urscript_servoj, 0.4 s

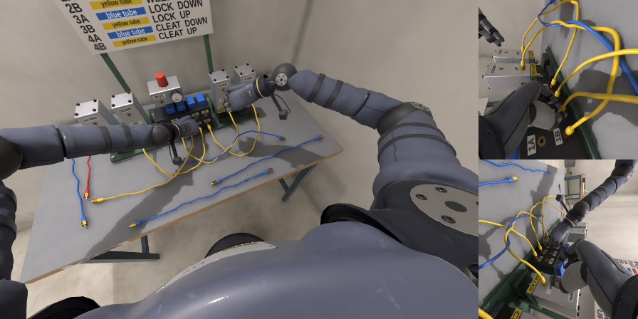R joints 64 54 -67 102 94 -41 -82, 591 -147 189, 69 16 -71, -23 97 -1, 13, tips 15 27 124, 15 66 125, 6 44 74, -10 40 66, -21 39 59. L joints 88 24 -124 87 13 -20 36, 643 41 56, 66 11 -75, -16 99 0, 0, tips 19 -36 124, 17 -57 124, 7 -45 63, -10 -43 56, -22 -42 51. Torso joints 755. Base. Camera 113 -23 602, 50 -16 -85, -30 -95 0
servoj([1.1165, 0.9412, -1.1769, 1.7884, 1.6474, -0.7226, -1.4350]) # right
rq_move(221) # right
set_thumb([0.015, 0.027, 0.124]) # right
set_index([0.015, 0.066, 0.125]) # right
set_middle([0.006, 0.044, 0.074]) # right
set_ring([-0.010, 0.040, 0.066]) # right
set_little([-0.021, 0.039, 0.059]) # right
servoj([1.5419, 0.4244, -2.1586, 1.5196, 0.2243, -0.3409, 0.6216]) # left
rq_move(255) # left
set_thumb([0.019, -0.036, 0.124]) # left
set_index([0.017, -0.057, 0.124]) # left
set_middle([0.007, -0.045, 0.063]) # left
set_ring([-0.010, -0.043, 0.056]) # left
set_little([-0.022, -0.042, 0.051]) # left
set_torso([0.755])
set_base([0.000, 0.000, 0.0000])

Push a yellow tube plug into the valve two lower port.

servoj([1.1181, 0.9335, -1.1785, 1.7795, 1.6466, -0.7251, -1.4360]) # right
set_middle([0.006, 0.044, 0.075]) # right
servoj([1.5368, 0.4249, -2.1602, 1.4900, 0.2250, -0.3322, 0.6206]) # left
set_thumb([0.020, -0.064, 0.111]) # left
set_index([0.021, -0.031, 0.110]) # left
set_middle([0.006, -0.045, 0.063]) # left
set_ring([-0.011, -0.042, 0.056]) # left
set_little([-0.021, -0.041, 0.051]) # left
set_base([0.000, 0.000, 0.0003])
